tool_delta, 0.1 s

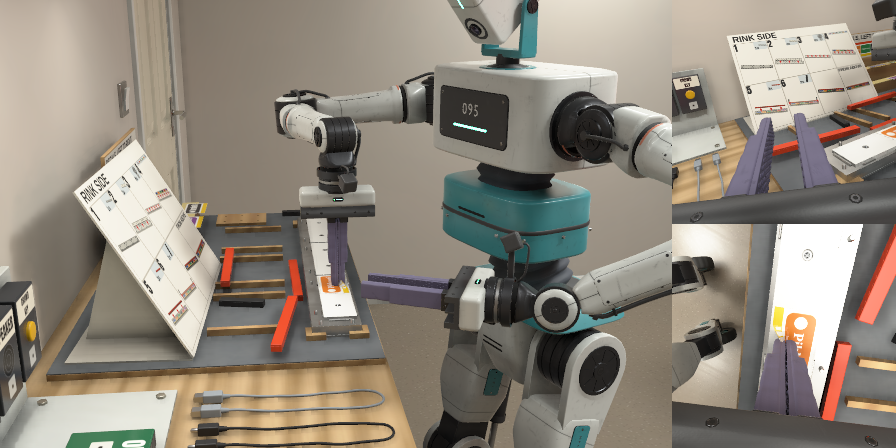R -2 481 1295, 0 100 0, -100 0 -8, 0. L 49 401 1045, -94 0 33, 33 0 94, 24. Base. Camera 531, 0 28 96, 100 1 0

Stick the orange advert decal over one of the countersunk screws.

R500500498500500500538 L500500500500500500500 B500500500
